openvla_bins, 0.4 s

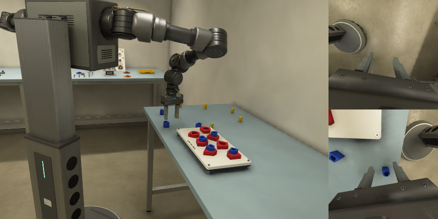R 37 37 1279, -4 95 31, -86 12 -49, 53. L -714 -187 1609, -5 95 31, -12 -31 94, 56. Base. Camera 1357, 4 -95 -31

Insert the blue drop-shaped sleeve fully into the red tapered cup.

112 130 157 128 123 127 124 128 128 128 128 128 128 129 128 128 128
